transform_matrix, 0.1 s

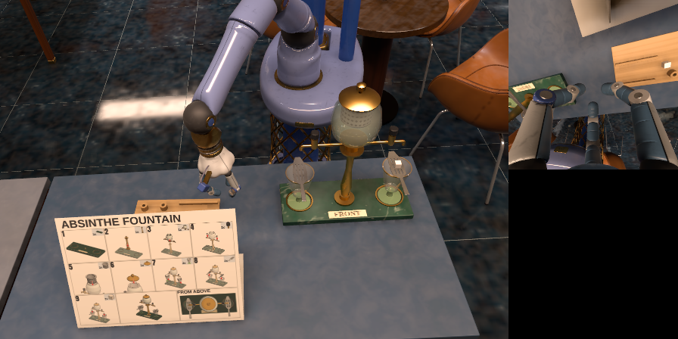R 558 -140 187, -3 12 -99, -58 -81 -8, 28, tips 0 -22 146, 19 11 146, -19 11 146. Base. Camera 1267 106 1065, -66 -15 -74, -17 98 -5
matrix: 0.816 -0.577 -0.029 0.558 -0.570 -0.812 0.125 -0.140 -0.096 -0.085 -0.992 0.187; gripper: 0.028; thumb: 0.000 -0.022 0.146; index: 0.019 0.011 0.146; middle: -0.019 0.011 0.146
base: 0.000 0.000 0.000

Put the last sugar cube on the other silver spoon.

matrix: 0.791 -0.611 -0.030 0.555 -0.603 -0.786 0.137 -0.181 -0.107 -0.090 -0.990 0.168; middle: -0.019 0.010 0.146
